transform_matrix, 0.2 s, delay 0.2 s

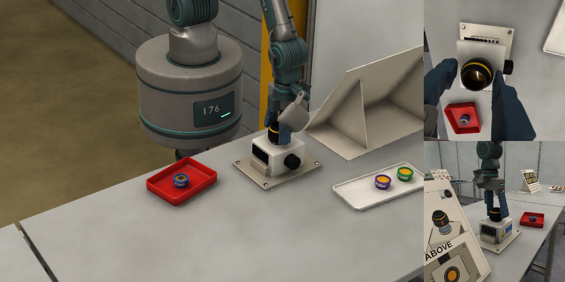R 514 5 110, 0 0 -100, 99 -13 0, 68. Base. Camera 1738 -910 1082, -73 42 -54, 50 86 -1
matrix: 0.131 0.991 -0.004 0.514 0.991 -0.131 0.000 0.005 -0.001 -0.004 -1.000 0.110; gripper: 0.068
base: 0.000 0.000 0.000

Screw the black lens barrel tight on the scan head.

matrix: -0.156 0.988 0.000 0.515 0.988 0.156 0.003 0.015 0.003 0.000 -1.000 0.110
